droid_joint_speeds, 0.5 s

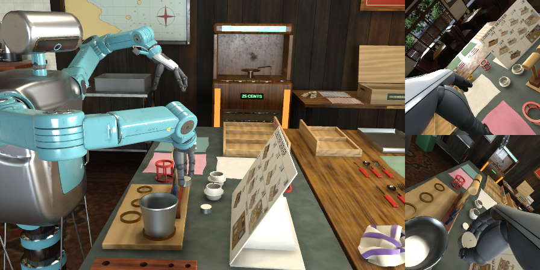R joints 104 47 -99 94 118 -56 -41, 503 -154 185, 0 0 -100, 19 98 0, 32, tips 15 22 124, 21 68 125, 4 68 125. L joints 12 112 19 120 105 -66 29, 411 349 353, 0 0 -100, -99 15 0, 96, tips 15 12 123, 21 -106 124, 4 -106 125. Torso joints 327. Base. Camera 567 -1133 601, -1 96 -28, 100 2 1

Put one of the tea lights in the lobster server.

[0.20, 0.29, -0.16, 0.88, -0.40, 0.25, 0.76, 0.83, 0.000, 0.000, 0.000, 0.000, 0.000, 0.000, 0.000, 0.000, 0.000, 0.00, 0.00, 0.00, 0.00, -0.01, 0.00, 0.00, 0.00, 0.000, 0.000, 0.000, 0.000, 0.000, 0.000, 0.000, 0.000, 0.000, 0.002, 0.000, 0.000, 0.000]
